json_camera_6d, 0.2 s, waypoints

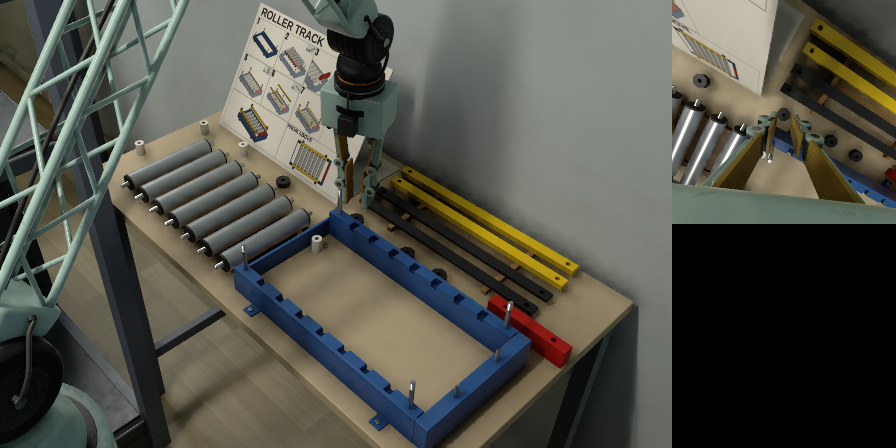R 42 -63 1464, 0 75 66, 91 27 -31, 28. Camera 990, 0 -76 -65
{"arm": {"position": [0.042, -0.063, 1.464], "rotation": [0.413, -0.599, 0.686, 0.911, 0.269, -0.313], "gripper": 0.028}}

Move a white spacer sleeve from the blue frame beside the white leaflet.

{"arm": {"position": [0.035, -0.098, 1.425], "rotation": [0.330, -0.613, 0.718, 0.944, 0.216, -0.249], "gripper": 0.028}}
